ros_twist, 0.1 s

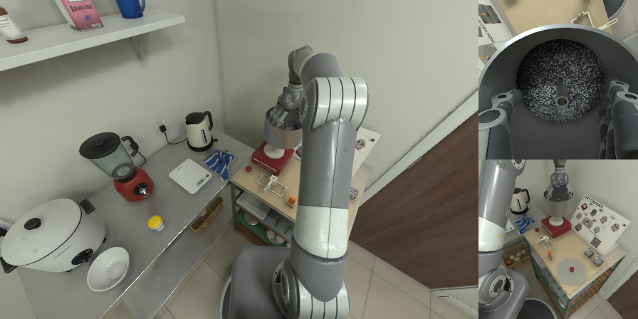R 711 -28 1217, 0 -1 -100, -44 90 -1, 142, tips 0 -73 180, 30 86 182, 0 93 179, -30 86 182. Base. Camera 19 161 1745, 64 4 -77, 6 -100 0

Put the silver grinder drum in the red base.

twist: {linear: {x: 0.038, y: 0.053, z: -0.048}, angular: {x: 0.00, y: 0.00, z: 0.00}}
gripper: {position: 0.152}
thumb: {thumb_x: 0.000, thumb_y: 0.000, thumb_z: 0.000}
index: {index_x: 0.000, index_y: 0.000, index_z: 0.000}
middle: {middle_x: 0.000, middle_y: 0.000, middle_z: 0.000}
ring: {ring_x: 0.000, ring_y: 0.000, ring_z: 0.000}
cmd_vel: {linear: {x: 0.000, y: 0.000}, angular: {z: 0.00}}
